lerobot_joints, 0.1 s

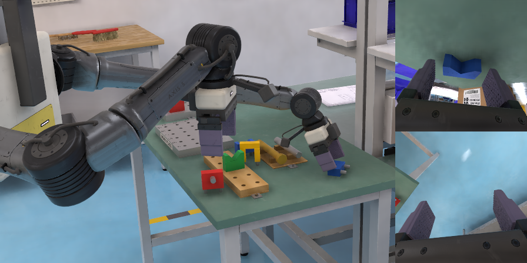R joints 88 28 -64 85 86 -115 56, 576 -159 305, 0 0 -100, 0 -100 0, 94. L joints 71 36 -73 44 77 -58 -4, 742 404 35, 41 -8 -91, 19 98 0, 76. Torso joints 277. Base. Camera 846 -1174 699, -27 90 -34, 96 27 -7
{"right_j1.pos": 88.5, "right_j2.pos": 28.0, "right_j3.pos": -63.6, "right_j4.pos": 84.9, "right_j5.pos": 86.0, "right_j6.pos": -115.5, "right_j7.pos": 55.7, "right_grip.pos": 100, "left_j1.pos": 71.1, "left_j2.pos": 35.7, "left_j3.pos": -73.2, "left_j4.pos": 44.4, "left_j5.pos": 77.2, "left_j6.pos": -58.0, "left_j7.pos": -4.4, "left_grip.pos": 81, "t1.pos": 277.3, "forward.pos": 0.0, "left.pos": 0.0, "turn_left.pos": 0.0}

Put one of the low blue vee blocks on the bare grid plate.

{"right_j1.pos": 88.5, "right_j2.pos": 27.9, "right_j3.pos": -63.6, "right_j4.pos": 84.9, "right_j5.pos": 86.0, "right_j6.pos": -115.4, "right_j7.pos": 55.7, "right_grip.pos": 100, "left_j1.pos": 70.2, "left_j2.pos": 34.9, "left_j3.pos": -72.8, "left_j4.pos": 42.7, "left_j5.pos": 77.2, "left_j6.pos": -56.9, "left_j7.pos": -5.5, "left_grip.pos": 81, "t1.pos": 277.3, "forward.pos": -0.1, "left.pos": -0.1, "turn_left.pos": 0.0}
